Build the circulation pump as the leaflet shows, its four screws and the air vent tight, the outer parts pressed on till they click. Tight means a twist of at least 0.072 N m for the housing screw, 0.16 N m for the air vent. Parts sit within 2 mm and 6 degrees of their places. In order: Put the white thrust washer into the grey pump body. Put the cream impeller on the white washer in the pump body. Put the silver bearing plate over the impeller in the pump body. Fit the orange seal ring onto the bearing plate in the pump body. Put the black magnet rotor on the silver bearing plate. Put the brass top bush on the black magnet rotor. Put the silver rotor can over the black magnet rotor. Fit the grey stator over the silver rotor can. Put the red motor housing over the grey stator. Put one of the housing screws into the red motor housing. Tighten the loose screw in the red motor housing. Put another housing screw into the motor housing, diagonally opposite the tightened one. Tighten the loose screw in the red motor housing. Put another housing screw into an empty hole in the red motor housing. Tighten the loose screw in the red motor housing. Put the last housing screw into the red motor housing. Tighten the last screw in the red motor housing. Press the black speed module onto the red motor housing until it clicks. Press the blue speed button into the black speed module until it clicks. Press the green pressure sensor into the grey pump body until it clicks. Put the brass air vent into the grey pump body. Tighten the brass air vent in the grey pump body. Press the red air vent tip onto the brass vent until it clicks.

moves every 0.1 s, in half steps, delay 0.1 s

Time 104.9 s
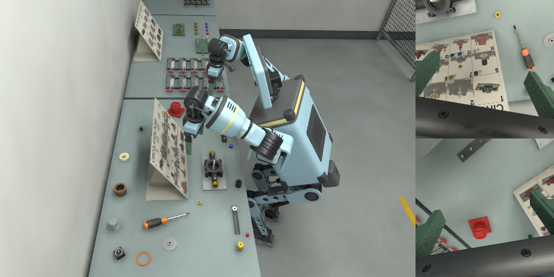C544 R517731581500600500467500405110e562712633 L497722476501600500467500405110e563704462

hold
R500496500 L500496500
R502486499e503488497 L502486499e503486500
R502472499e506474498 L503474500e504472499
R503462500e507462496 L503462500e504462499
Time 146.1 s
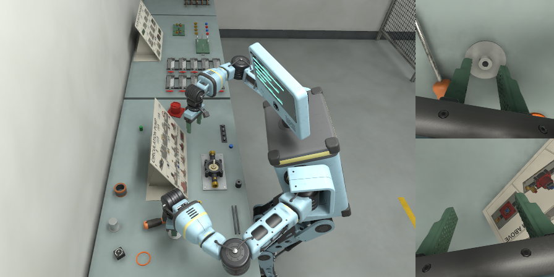C544 R493779558500600500446500416076e548720613 L480800427500600500495500400034e535744371

L500516500
L500506500
hold
L500500500500500500483
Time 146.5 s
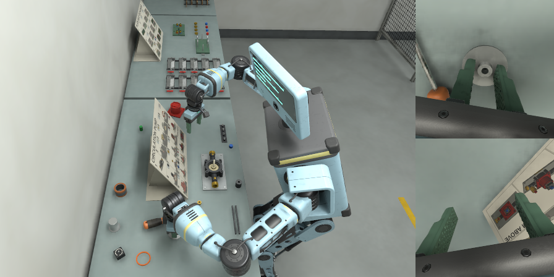C544 R493779558500600500446500416076e548720613 L480804426500600500495500400026e535745371

hold
hold
hold
hold
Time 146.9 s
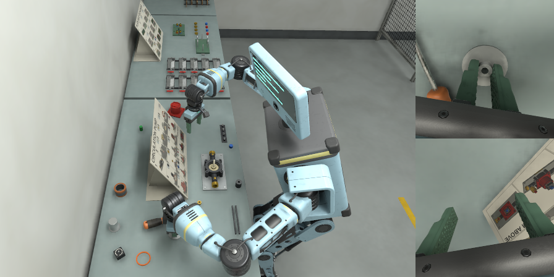C544 R493779558500600500446500416076e548720613 L480804426500600500495500400017e535745371

hold
L504466507
L509434519
L519428544
L532442570e475476527
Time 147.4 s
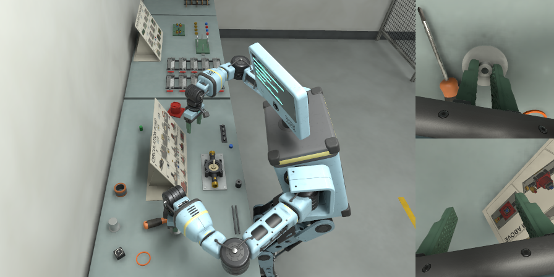C544 R493779558500600500446500416076e548720613 L481795429499600500496500400017e534743371

L538450584
L539454588
L540460587
L540462590
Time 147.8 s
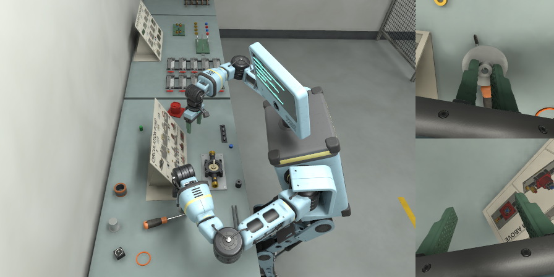C544 R493779558500600500446500416076e548720613 L490785448499600500495500400017e528739379

L541468591e466486558
L541472591e467484563
L543476593e469490571
L544480594e473492576
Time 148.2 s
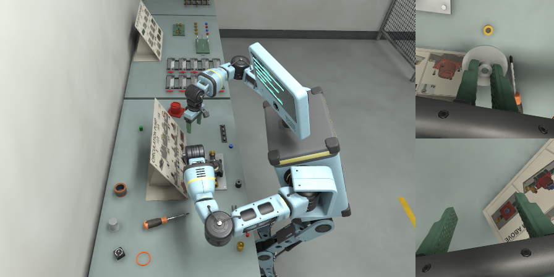C544 R493779558500600500446500416076e548720613 L499778467499600499495499400017e521736392

L544488594502500499500e476494579
L544494594
L544498594
L543500595
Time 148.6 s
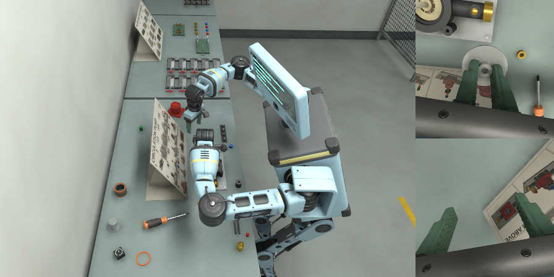C544 R493779558500600500446500416076e548720613 L509776488500600500495500400017e515735409

L541508591
L539514582
L532520565
L521522546
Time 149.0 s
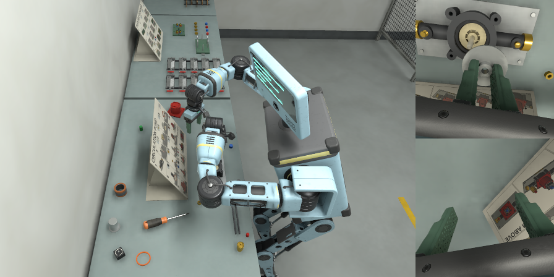C544 R493779559500600500446500416076e548720613 L518778507500600500495500400017e514736429

L510514523
hold
hold
hold
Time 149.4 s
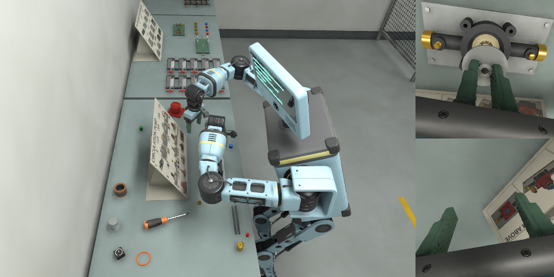C544 R493779558500600500446500416076e548720613 L520780511500600500496500400017e515738435

hold
L503504500
L504510499e500498500
L504516499
L502520499
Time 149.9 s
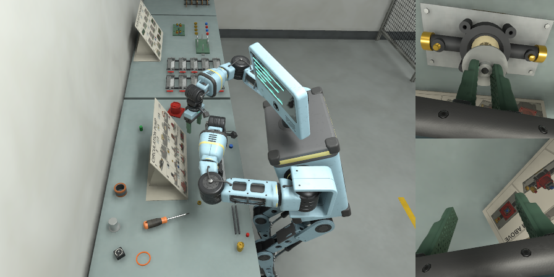C544 R493779558500600500446500416076e548720613 L521781511500600500495500400017e515738435

L500534500
L500546500
L500550500
L499546498
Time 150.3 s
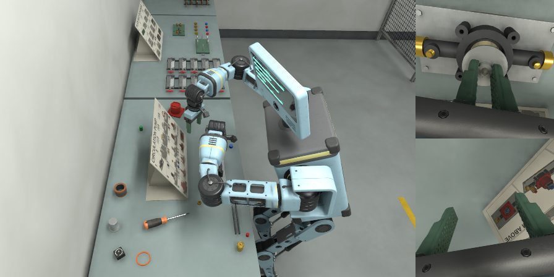C544 R493779558500600500446500416076e548720613 L521789511500600500495500400017e515742434

L500528500
L500510500
hold
hold
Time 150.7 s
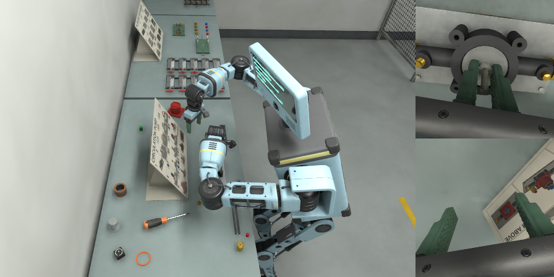C544 R493779558500600500446500416076e548720613 L521795511500600500496500400017e516745434

L500500500500502500510
L500500500500502500506
hold
hold
hold
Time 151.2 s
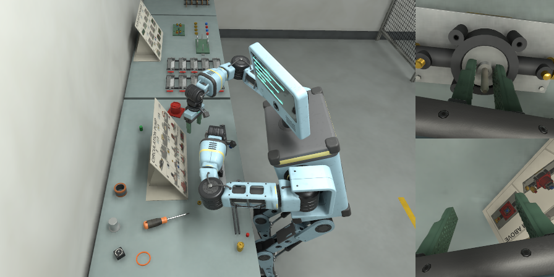C544 R493779558500600500446500416076e548720613 L521795511500600500495500400023e516745434

hold
L500464500
L499428498
L492412488e491448492
L484418472
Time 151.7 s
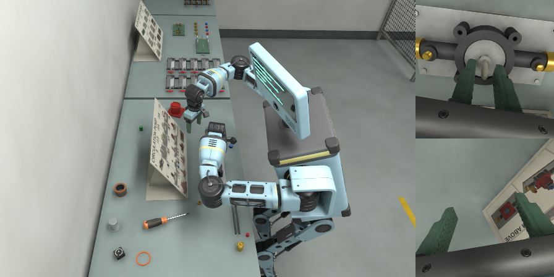C544 R493779558500600500446500416076e548720613 L520787511500600500495500400023e515741434

L467444444e493454446
L455474420500498500493e496460419
L450490411e502476414
L449494410
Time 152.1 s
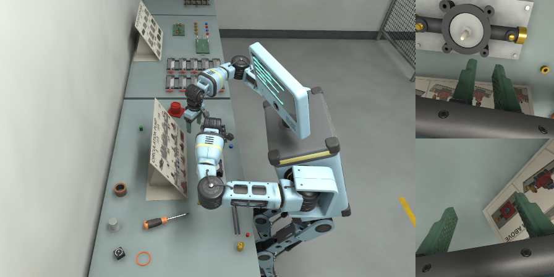C544 R493779559500600500446499416076e548720613 L514775500500600500495500400016e514731422

L447498411
R500502500502500499500 L449502410
R500500500 L449502410
L449504410
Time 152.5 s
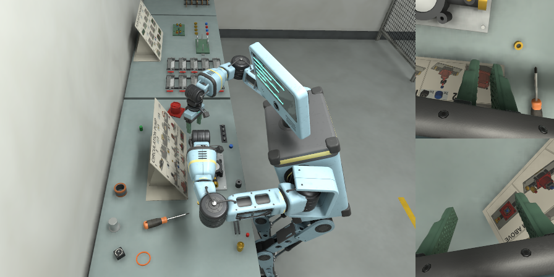C544 R493779558500600500446500416076e548720613 L502774480500600500495500400016e516731404

L450508411
L450510411e524498439
L450512411
L449512410
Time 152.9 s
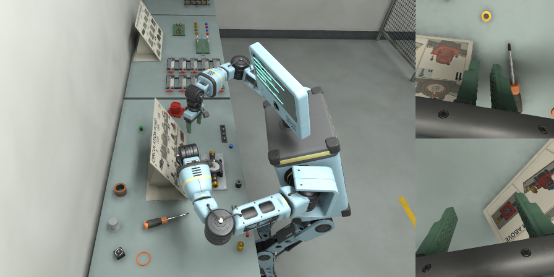C544 R493779558500600500446500416076e548720613 L492775463500600500495500400016e521732389

L450516411
L451518413
L451520413
L450522411e519500473
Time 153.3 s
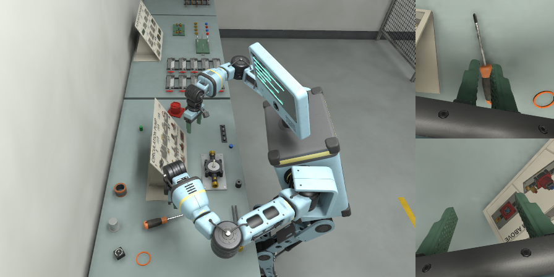C544 R493779558500600500446500416076e548720613 L480779441500600500495500400016e527733379

L451526413e514500480
L451526413e511504485
L451532413e508510491
L451530413498500501500e500508497
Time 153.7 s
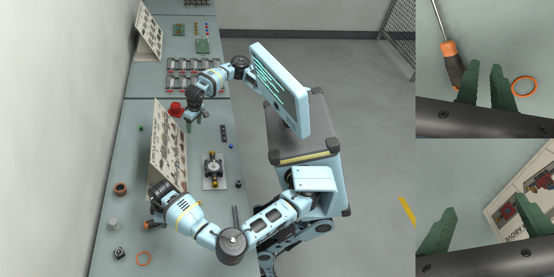C544 R493779558500600500446500416076e548720613 L469785421501600500495500400016e530734375

L453534414e501510502
L452534417e495510510
L458534423e487508516
L461536430
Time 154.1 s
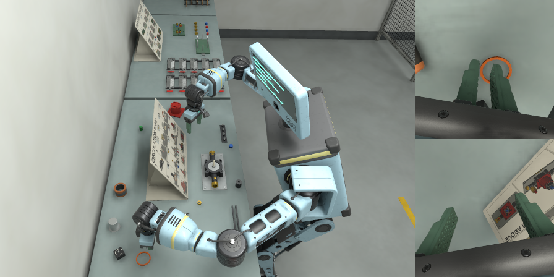C544 R493779558500600500446500416076e548720613 L458792402500600500495500400016e530736375

L468532448
L479528463
L490518482
hold
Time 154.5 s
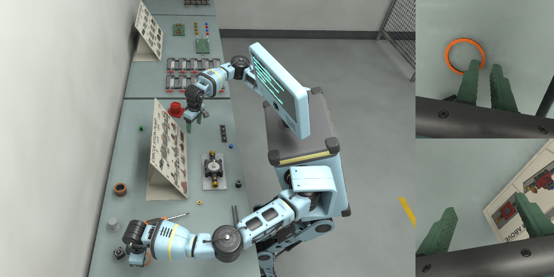C544 R493779558500600500446500416076e548720613 L451799390501600500495500400016e527738380

hold
hold
L497508508
L496514514
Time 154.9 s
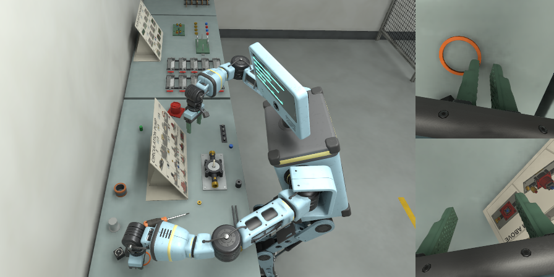C544 R493779558500600500446500416076e548720613 L450800390500600500495500400016e527739380

L499514511
L500512503500500500497
L500516500500500500496
L500520500
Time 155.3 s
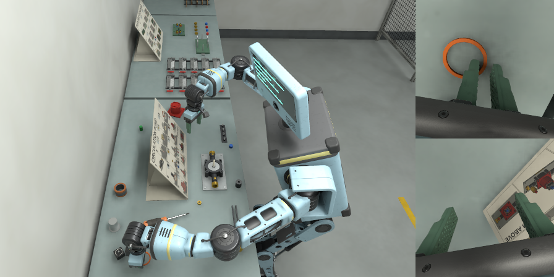C544 R493779558500600500446500416076e548720613 L450803392500600500495500400016e526740382

L500516503
hold
hold
hold
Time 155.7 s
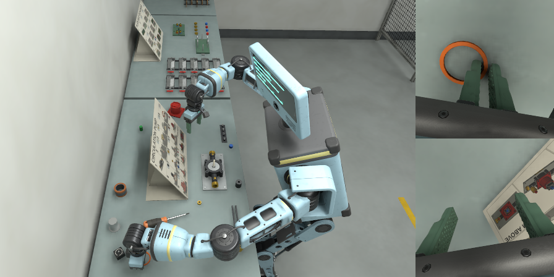C544 R493779558500600500446500416076e548720613 L450806392500600500495500400012e526742382

L500500500500500500497
hold
L499500498500500500497
hold
L500500500
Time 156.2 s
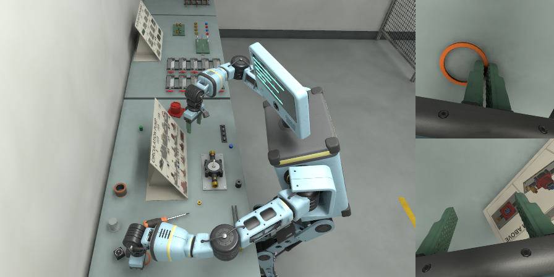C544 R493779558500600500446500416076e548720613 L450806392500600500495500400006e526742383

hold
hold
L500500500500500500508
hold
hold
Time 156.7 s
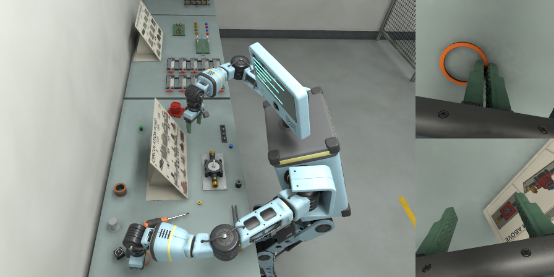C544 R493779558500600500446500416076e548720613 L450806392500600500495500400006e526742383

hold
hold
L505468509
L514436522
L529432549
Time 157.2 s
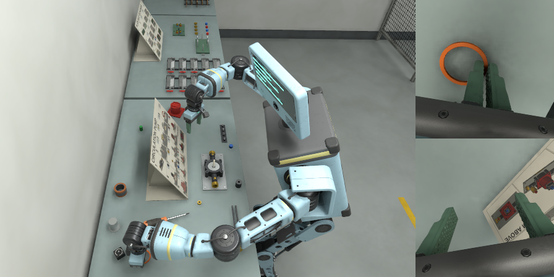C544 R493779558500600500446500416076e548720613 L450803392500600500495500400006e527741381

L544450573e516478470
L551460583e513482478
L552464585e508488488
L552468588e502490496
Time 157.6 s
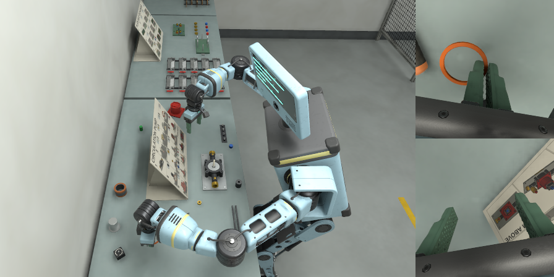C544 R493779558500600500446500416076e548720613 L460789409499600499495499400006e530736375

L553472589
L553472589
L553472589
L554476591
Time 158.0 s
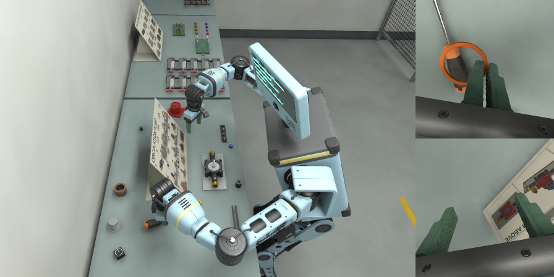C544 R493779558500600500446500416076e548720613 L472783428499600499495499400006e530734375

L554480591e481492527
L554482591e479490531
L554484591e477494538
L556488592e475498545
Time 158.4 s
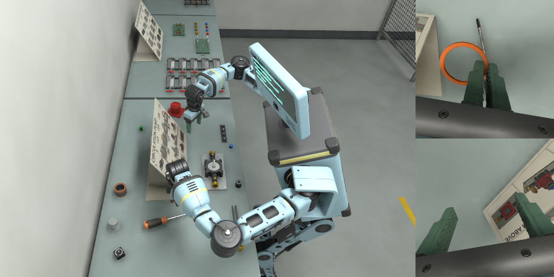C544 R493779558500600500446500416076e548720613 L485778447500600499495499400006e526733381

L556490592e473498552
L556494592e473498558
L556494592
L554498591
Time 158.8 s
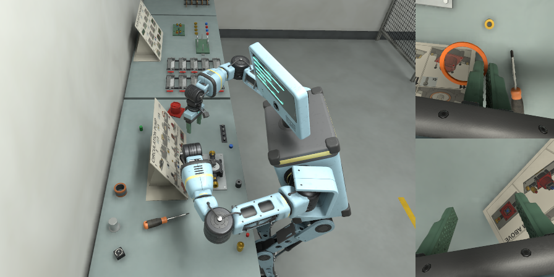C544 R493779558500600500446500416076e548720613 L497777467500600499495499400006e520732392

L556500589
L557504591
L554508591e484500580
L553510586
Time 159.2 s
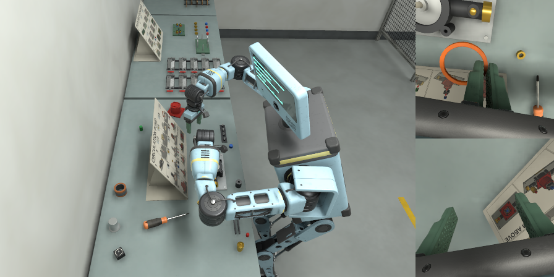C544 R493779558500600500446500416076e548720613 L510777487500600499495499400006e515733409

L548510577
L538516562
L528520545
L515514524
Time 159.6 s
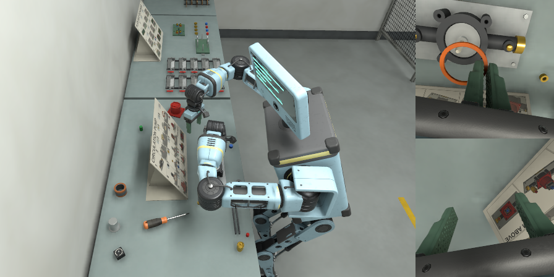C544 R493779559500600500446500416076e548720613 L519780503500600499495499400006e514734425

L504504507
hold
hold
L500506500
L502512499
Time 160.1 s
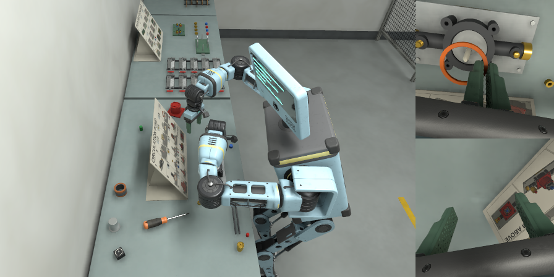C544 R493779558500600500446500416076e548720613 L520781505500600500495500400006e514735428

L502518499
L500522500
L500530500
L500538500
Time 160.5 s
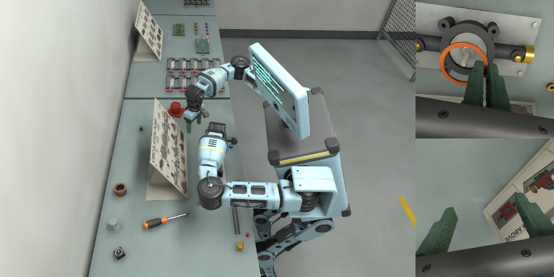C544 R493779558500600500446500416076e548720613 L521785505500600500495500400006e514737428

L500542500
L500540500
L500524500
hold
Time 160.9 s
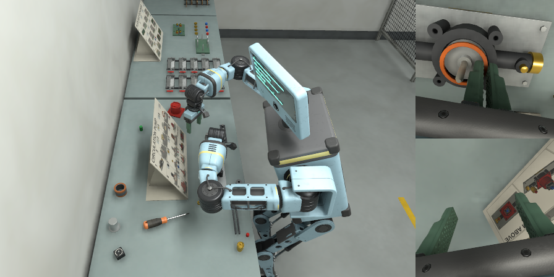C544 R493779558500600500446500416076e548720613 L521793505500600500495500400006e515742427

hold
L500500500500500500510
L500500500500500500504
hold
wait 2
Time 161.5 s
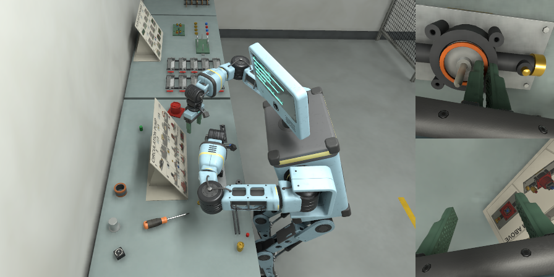C544 R493779558500600500446500416076e548720613 L521794505500600500495500400010e515742427

hold
hold
L500470500e497476500
L500438500
L500418500
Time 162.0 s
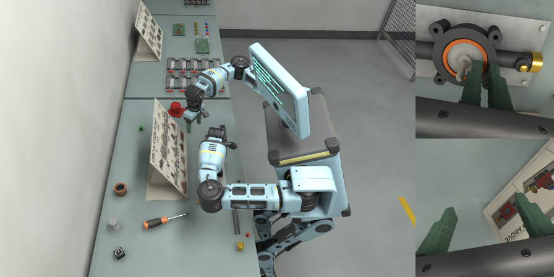C544 R493779558500600500446500416076e548720613 L520790505500600500495500400010e514740427

L509414498502500499537
L532426488
L556448476
L570482468
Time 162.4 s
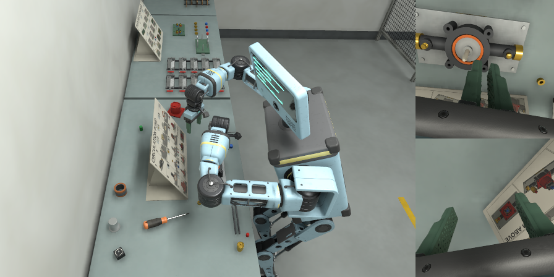C544 R493779558500600500446500416076e548720613 L525773503500600501495501400010e514732427

L576514466e500504484
L572542467
L565558471
L556564476
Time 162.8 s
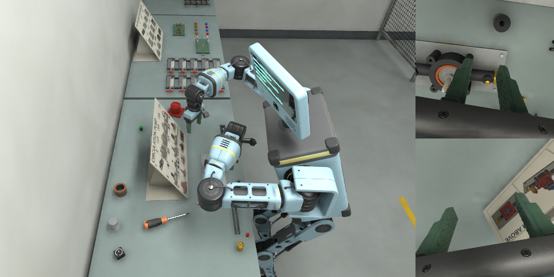C544 R493779558500600500446500416076e548720613 L541778495500600501495500400039e514732423

L546564479
L531558487
L519546491
L510526494
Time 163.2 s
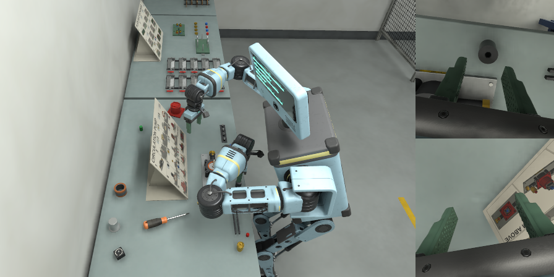C544 R493779558500600500446500416076e548720613 L550791491500600501496501400047e515741422

L503508497
hold
hold
hold
L499526498498500501500
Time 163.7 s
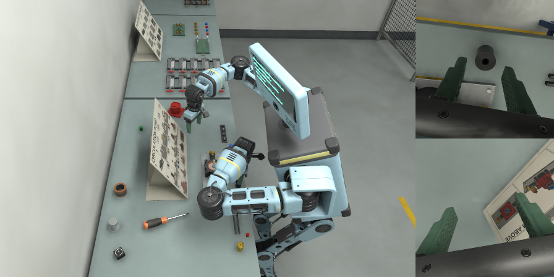C544 R493779558500600500446500416076e548720613 L551793491500600501495501400047e515743422

L499550498498500501492
L499548498
L499530498
L502516499
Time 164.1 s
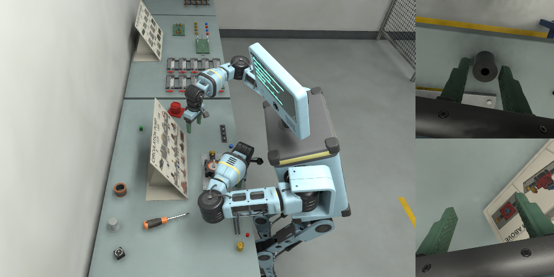C544 R493779558500600500446500416076e548720613 L550801491500600500495500400039e516748421

hold
hold
L500500500500500500482
hold
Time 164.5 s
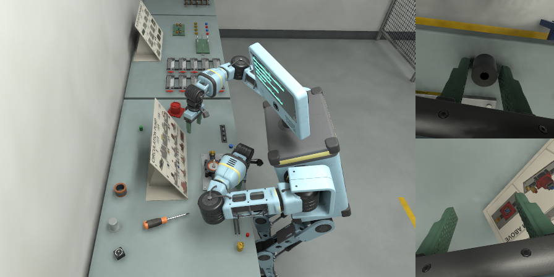C544 R493779558500600500446500416076e548720613 L551803491500600500495500400039e516749421

hold
hold
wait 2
L487468509
L473436518
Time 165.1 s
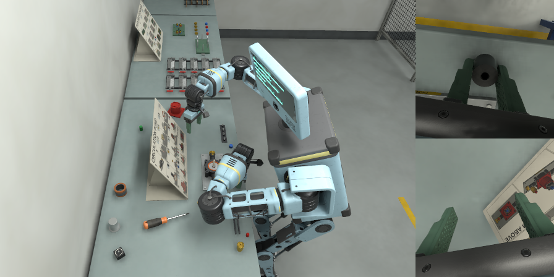C544 R493779558500600500446500416076e548720613 L550803491500600500495500400029e516749421

L461418528e490444516
L451416535e491442521
L440420541e494448524
L434434546e497458527
